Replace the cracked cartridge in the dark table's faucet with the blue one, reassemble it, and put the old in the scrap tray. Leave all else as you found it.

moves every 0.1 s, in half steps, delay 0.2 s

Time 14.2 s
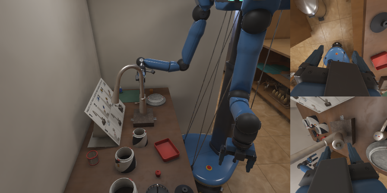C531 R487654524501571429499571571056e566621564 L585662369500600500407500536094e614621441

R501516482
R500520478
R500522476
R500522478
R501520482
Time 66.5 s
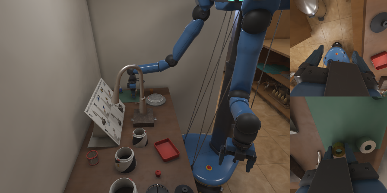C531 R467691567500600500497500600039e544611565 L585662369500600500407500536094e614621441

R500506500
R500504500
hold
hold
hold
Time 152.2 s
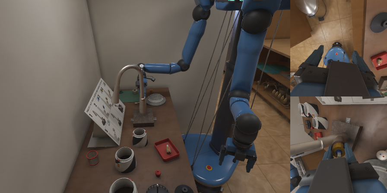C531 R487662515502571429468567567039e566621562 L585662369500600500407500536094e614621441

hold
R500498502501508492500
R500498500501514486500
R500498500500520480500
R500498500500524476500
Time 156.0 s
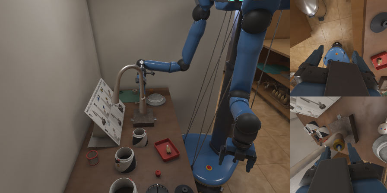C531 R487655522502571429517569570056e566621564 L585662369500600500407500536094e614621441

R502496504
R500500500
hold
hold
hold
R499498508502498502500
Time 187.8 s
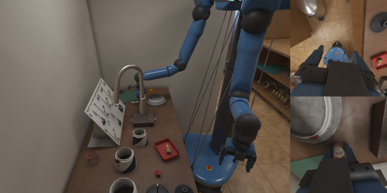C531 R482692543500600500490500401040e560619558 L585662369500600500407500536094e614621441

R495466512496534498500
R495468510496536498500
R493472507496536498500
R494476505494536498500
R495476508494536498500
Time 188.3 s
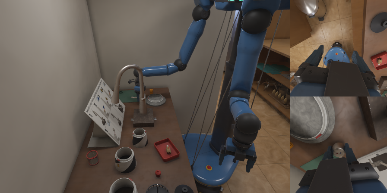C531 R481683546501600497460497409040e559618559 L585662369500600500407500536094e614621441

R495476508494536498500
R496476506492534495500
R495474508492534495500
R497474508494536498500
R498476504494536496500
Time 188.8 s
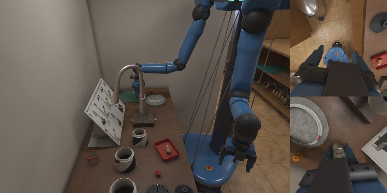C531 R479676548501599490431494428040e558618561 L585662369500600500407500536094e614621441

R500478500493534493500
R500480498491534491500
R504482494491532489500
R505482492491532489500
R505480492489532489500
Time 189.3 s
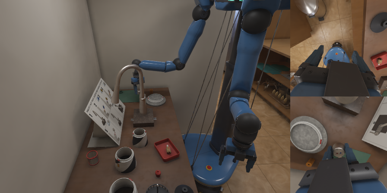C531 R479671548503598482411495456040e557618562 L585662369500600500407500536094e614621441

R507480493489534487500
R507480493491534487500
R507482493491532489500
R507482493489532489500
R505482492489532489500
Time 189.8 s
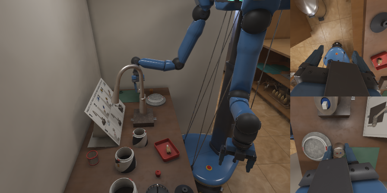C531 R481665546506596472401502486040e557618563 L585662369500600500407500536094e614621441

R505480492489532489500
R504480494489534487500
R504482494491534487500
R502482494491532489500
R503482492489532489500
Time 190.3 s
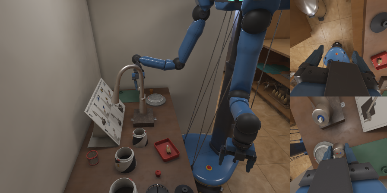C531 R482660544506591460403514518040e558618565 L585662369500600500407500536094e614621441

R503482492489532487500
R505482492491532487500
R505484490491530485500
R505486486490530481500
R507486483490528479500
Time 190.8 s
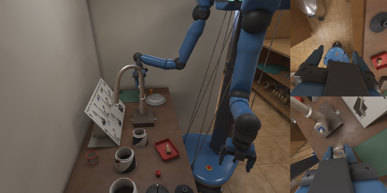C531 R483656542502587451415527545040e560619566 L585662369500600500407500536094e614621441

R508488481490528479500
R508488481490528479500
R508488481490526479500
R508488481490526479500
R508486481490528479500
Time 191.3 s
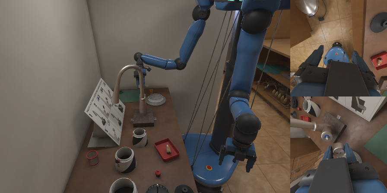C531 R485652537504581442437548562040e561619565 L585662369500600500407500536094e614621441

R505486482490528479500
R503486482490528479500
R503488482490528479500
R506492480490526479500
R504498478492524479500
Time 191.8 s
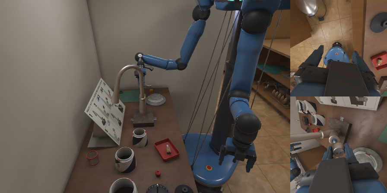C531 R486649532503574433467564569040e563620565 L585662369500600500407500536094e614621441

R502510476496522480500
R502520474499520482500
R502518478499514488500
R499512484499510492500
R499506492
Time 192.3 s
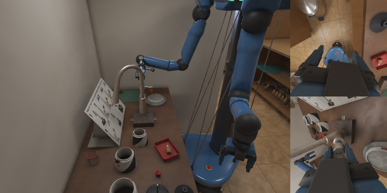C531 R487651525502571429494571571040e565620564 L585662369500600500407500536094e614621441

hold
hold
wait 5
R502500500
R502504500
R500506498
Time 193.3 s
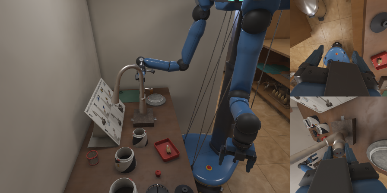C531 R487653523501570429498571570040e565620564 L585662369500600500407500536094e614621441

R500504498
R502504500
R502504500
R502502500
hold
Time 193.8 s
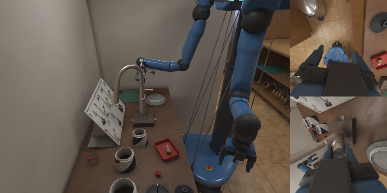C531 R487654523501570429498571570040e566621564 L585662369500600500407500536094e614621441

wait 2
R500500500500500498500
R500500498
R500502498
R500502498
R500502498
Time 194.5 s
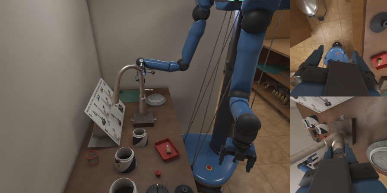C531 R487654523502570429499571570040e566620564 L585662369500600500407500536094e614621441

hold
R500502498
hold
R500502498
hold
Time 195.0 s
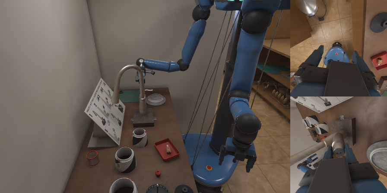C531 R487655522502570429499571570040e566620564 L585662369500600500407500536094e614621441

hold
hold
R502500498
R502500494
R502502494
R502504496500500500500
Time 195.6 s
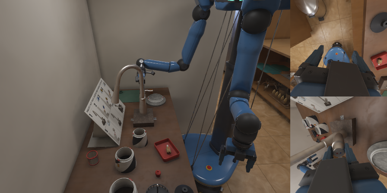C531 R487656522502570429499571570040e566621563 L585662369500600500407500536094e614621441

R502504496
R502502494
R502502494
R502502496
R502502496
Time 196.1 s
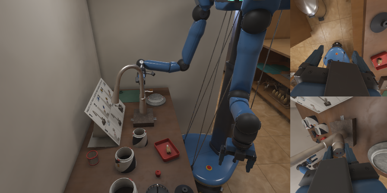C531 R487657521501571429499571571040e566621563 L585662369500600500407500536094e614621441

R502504494
R502506494
R503506492
R505506492
R503508490
hold
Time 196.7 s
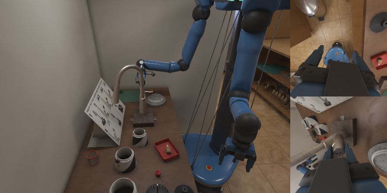C531 R487657520501571429499571571040e566621563 L585662369500600500407500536094e614621441

R503510490
hold
hold
R505508490
R505506492
R504504494
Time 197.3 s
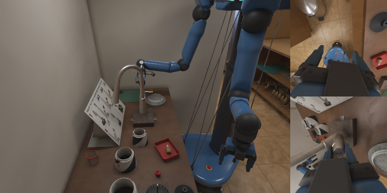C531 R487657520501571429499571571040e566621563 L585662369500600500407500536094e614621441

R504502496
R504500498
R504498498
R504496498
R504496500
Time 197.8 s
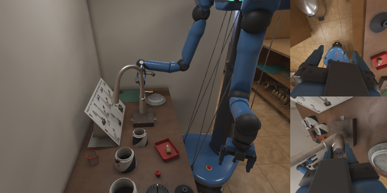C531 R487657520501571429499571571040e566621563 L585662369500600500407500536094e614621441

hold
hold
hold
R504496500500498500524
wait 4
R502498502500500500500
hold
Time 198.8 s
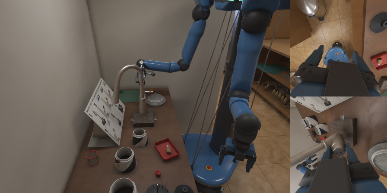C531 R487656520502571429498571571060e566621563 L585662369500600500407500536094e614621441

hold
hold
hold
hold
R500494504
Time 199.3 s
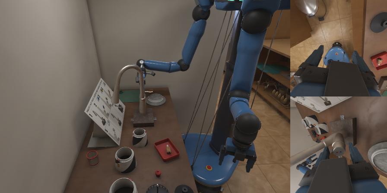C531 R487656521502571429499571571064e566621563 L585662369500600500407500536094e614621441

R501488510
R501482518
R502476526500500500530
R499474534
R497474540
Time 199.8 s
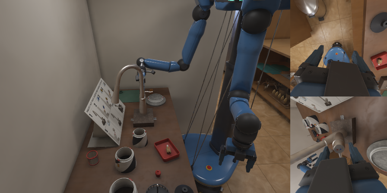C531 R488653524501571429498571571064e566621564 L585662369500600500407500536094e614621441

R498472550
R499468558
R497466562
R495468562
R496478546
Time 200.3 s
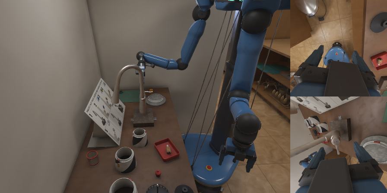C531 R487644539501570429498571570094e563620568 L585662369500600500407500536094e614621441

R500486528
R501494514
hold
hold
hold
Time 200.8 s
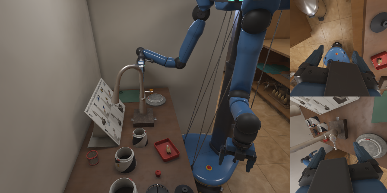C531 R486641546501570429498571570094e561619570 L585662369500600500407500536094e614621441

hold
hold
hold
hold
hold
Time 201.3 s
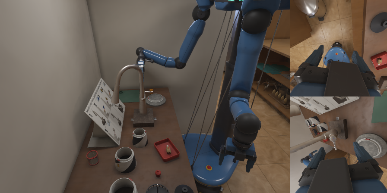C531 R486641546501571429498571571094e561619570 L585662369500600500407500536094e614621441

hold
hold
hold
hold
hold
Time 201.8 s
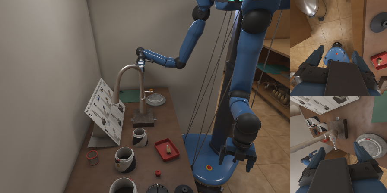C531 R486641546501571429498571571094e561619570 L585662369500600500407500536094e614621441

done
